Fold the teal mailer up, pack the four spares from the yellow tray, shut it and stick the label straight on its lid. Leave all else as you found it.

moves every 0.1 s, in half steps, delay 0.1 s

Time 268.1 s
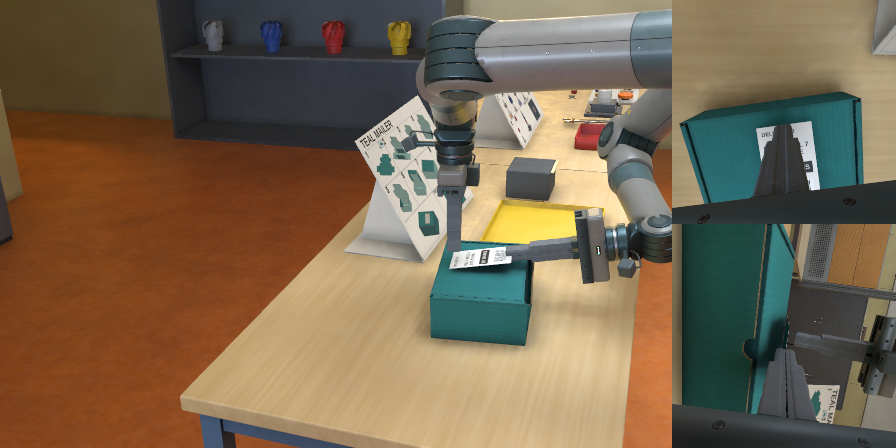C522 R576659582404517523483402504000e652627647 L552659587500600499524501597000e546554512

R502504499501500502500 L501522497
R502504499 L501518497
R501504497 L503514496
R500504496 L503510496
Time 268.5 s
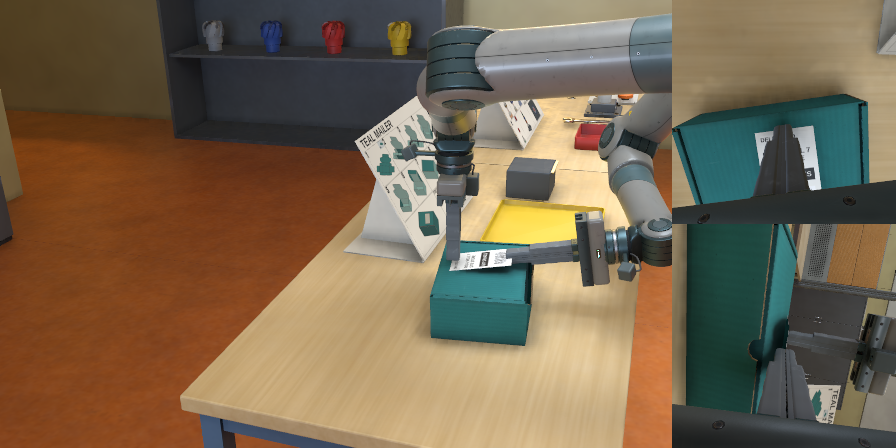C522 R576660582404517523484401504000e653627647 L552662587500600499524501597000e546556512

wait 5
L502502499
L502504499
R499498498 L502506499e502502504
R499496498500500500514
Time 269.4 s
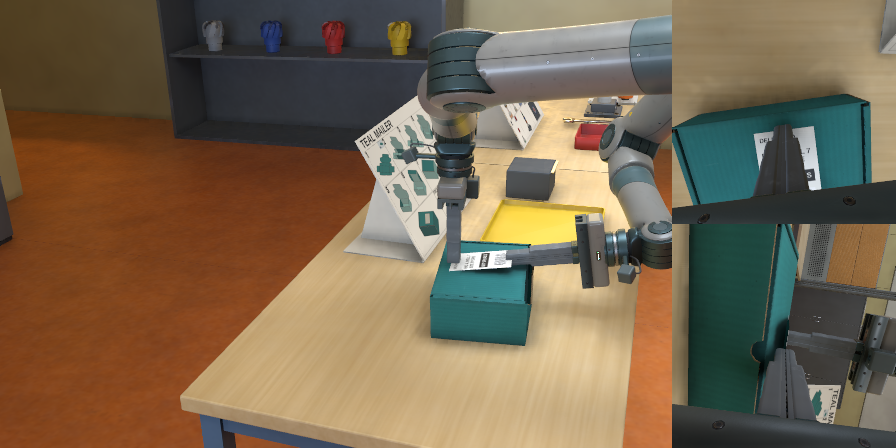C522 R576660581404516524484401504000e653628646 L552663587500600499524501597000e547557512

R499494498500500500509
R501492497
hold
hold
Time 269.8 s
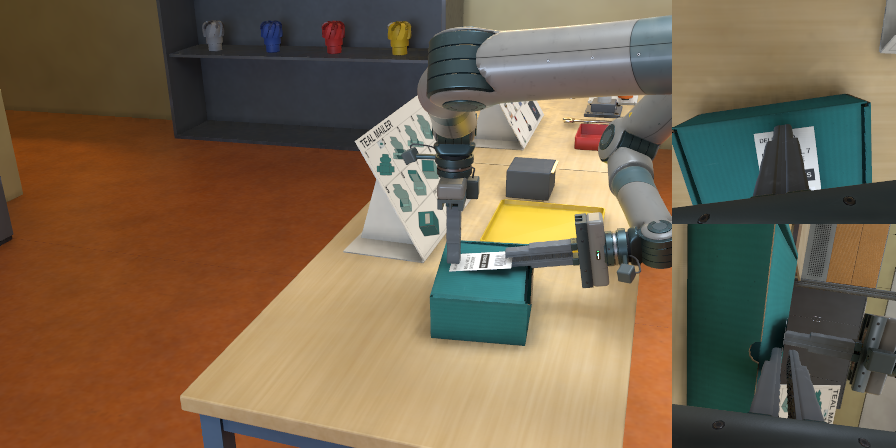C522 R576660581404516524484401504008e652628646 L552664587500600499524501597000e547556512

R506496499e500490500 L503504496
R512496496
R519496494 L504506498
R523496492
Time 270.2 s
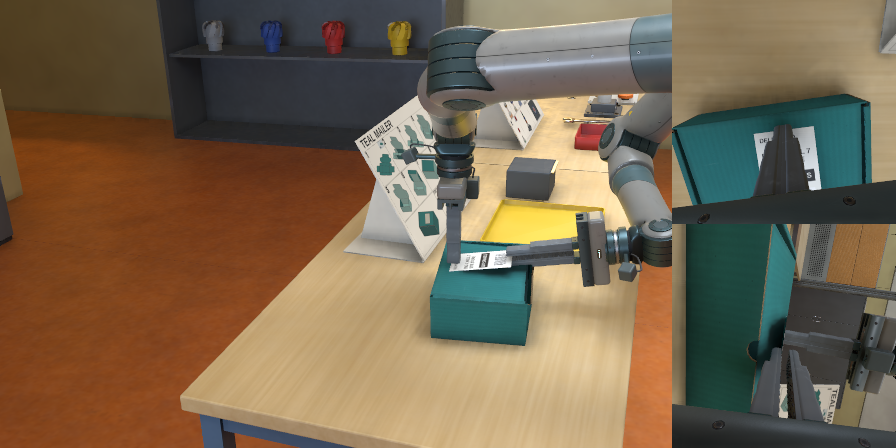C522 R577659581404516524484401504008e653627646 L552664587500600499524501597000e547556512

R525494491
R527492492 L501508497
R534492491
R538492491
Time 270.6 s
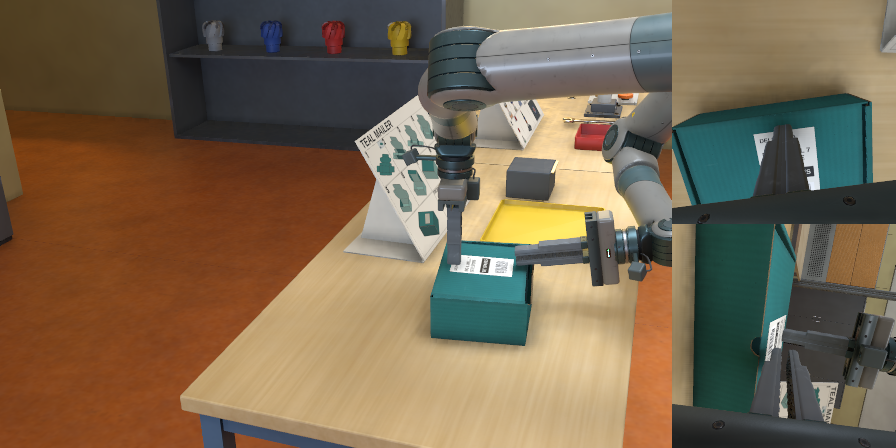C522 R581659580404516524484401504008e655629646 L552664587500600499524501597000e547556513

R542494489
R538494486
R528496489
hold
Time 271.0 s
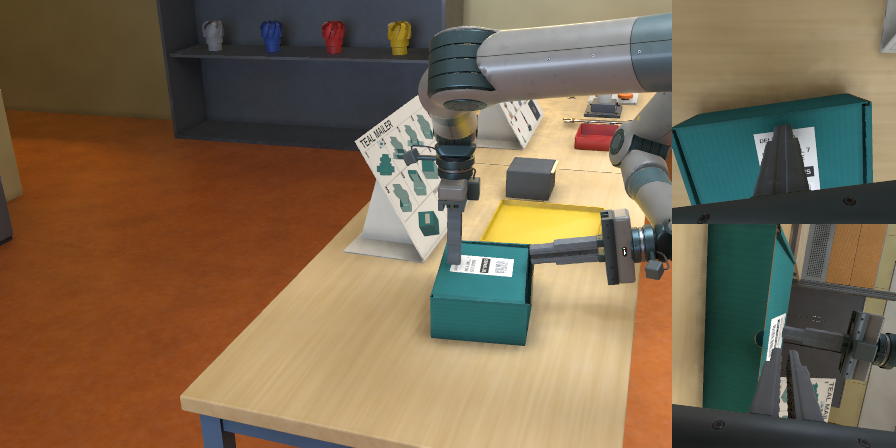C522 R588658578404517524484401504008e659630645 L552664587500600499524501597000e547556512

hold
hold
R506492506e494492510 L499498498
R512484514500500500503 L499490498
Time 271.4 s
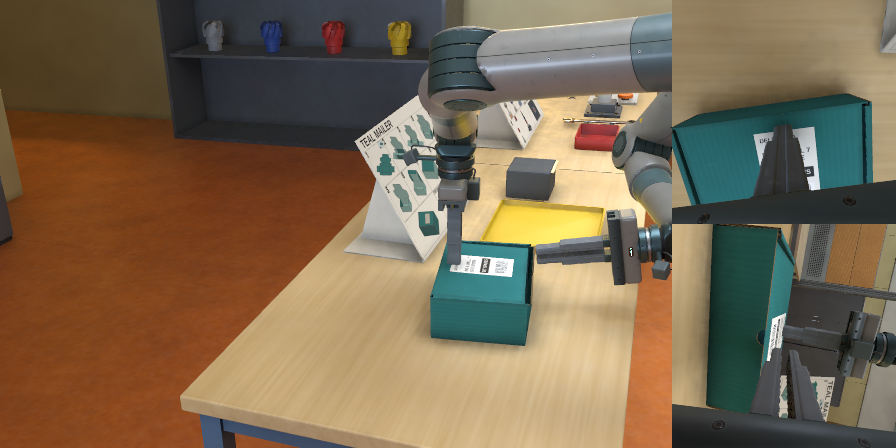C522 R589657578404516524484401504008e659630645 L552664587500600499524501597000e547556512

R521476527e499478532 L504482498
R528470535502500499503 L508474498500500500520
R534470541e511466546 L516478496
R533474544500498500500 L519486494500500500530
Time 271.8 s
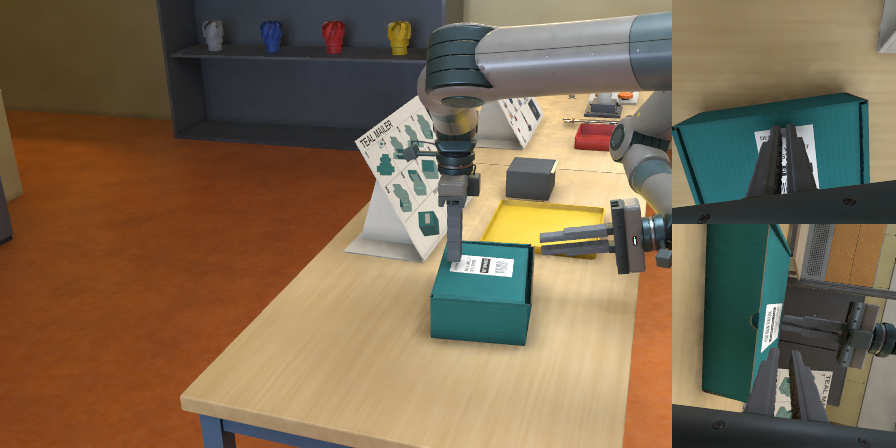C522 R593653584404517524483401504014e660626651 L553661587500600499524501597020e546554512

R529480550500498500500 L515498494
R524484557500498500503 L511508494
R522488561499498498500 L505516497
R518490563499496498500 L503518496
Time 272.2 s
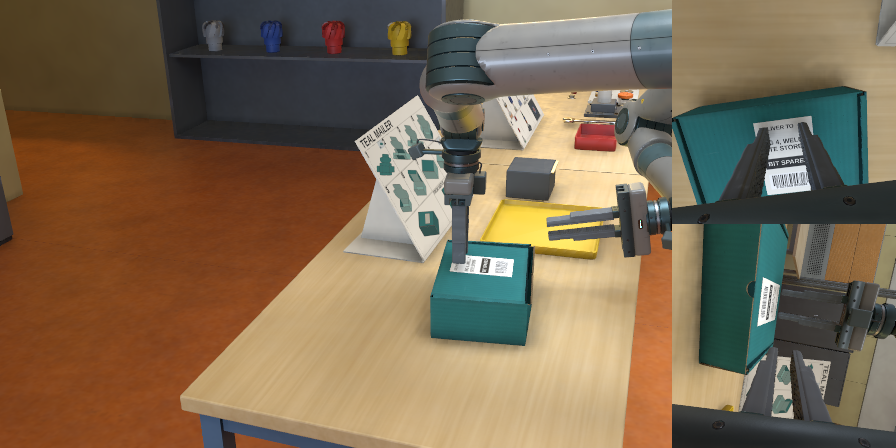C522 R598650594404518522483402504017e666619661 L555662586500600499524501597036e546555512

R519490560e532444560 L503518496
R520492562500496500504 L502514495
R523492560 L503510496
R523492560502498499500 L503510496
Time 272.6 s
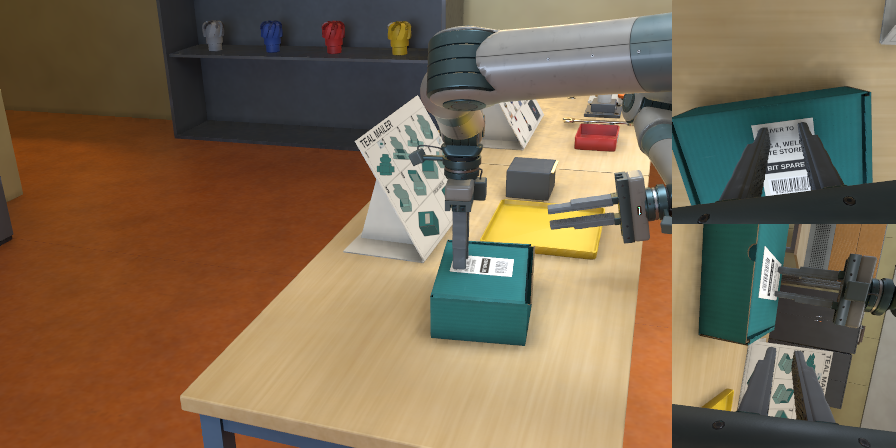C522 R601649605404518520482402504021e673609671 L555664586500600500524501597036e547556512

R523492560501498497500 L501510497500500500500
R520492562501496497504
R516492564e542430543
R516494564 L503508496
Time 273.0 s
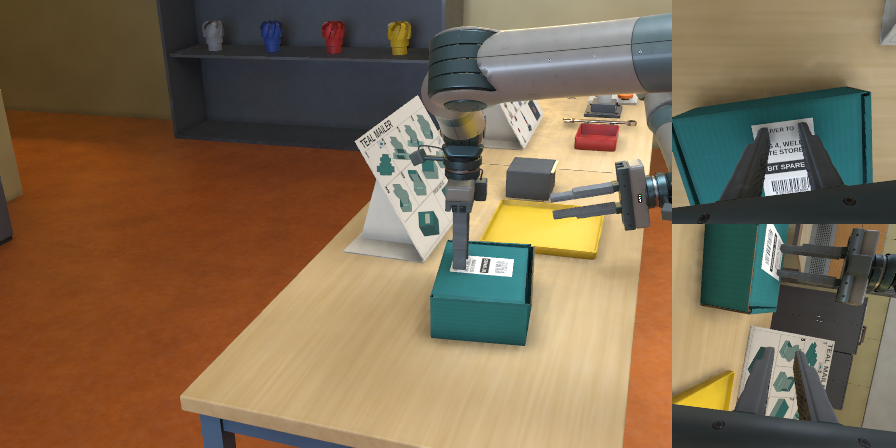C522 R605648616404519518481402503025e681598679 L555664586499600500524500597036e547556512

R518494563499498498500 L503500496
R522494561499496498504 L503492496
R523494563 L510484497
R523494560 L518478495
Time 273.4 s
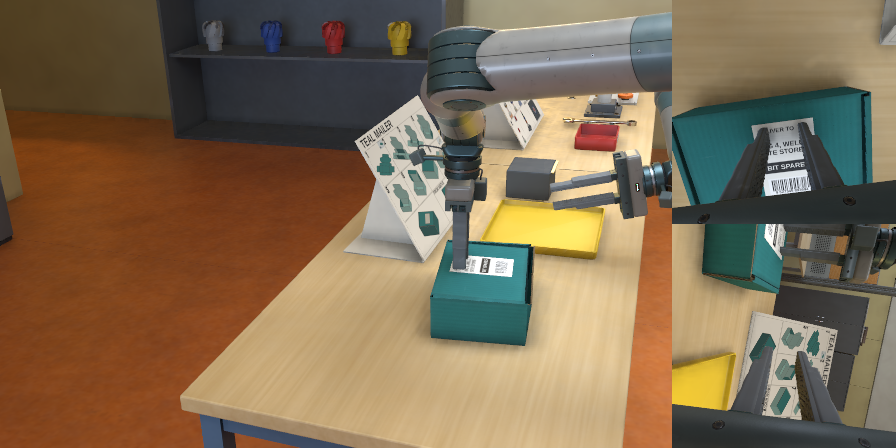C522 R608647627403520516480402503029e690587684 L556664586500600500524501597036e546556512

R520494550501498497500 L538480491
R515494537 L551488486
R508496523 L551498486e501494506
R503498510500500500504 L538506486
